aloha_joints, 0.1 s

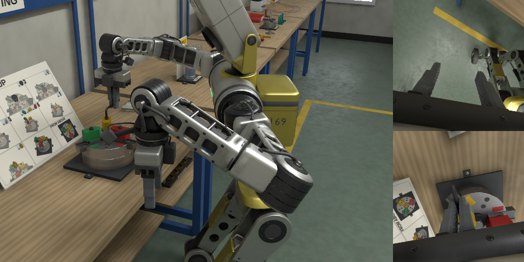R joints 91 50 -76 106 -86 104 -11, 427 -215 162, 1 0 -100, -93 37 -1, 5. L joints 84 99 -53 122 108 -115 19, 260 420 222, 0 0 -100, -13 -99 0, 62. Torso joints 395. Base. Camera 210 1190 725, -4 -90 -43, -100 4 2
[1.460, 1.732, -0.933, 2.122, 1.882, -2.004, 0.330, 0.56, 1.595, 0.872, -1.326, 1.855, -1.493, 1.814, -0.196, 0.05, 0.395, 0.000, 0.000, 0.000]

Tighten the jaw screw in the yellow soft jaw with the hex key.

[1.460, 1.732, -0.933, 2.121, 1.882, -2.004, 0.329, 0.56, 1.593, 0.876, -1.323, 1.901, -1.474, 1.812, 0.092, 0.00, 0.394, 0.000, 0.000, 0.000]
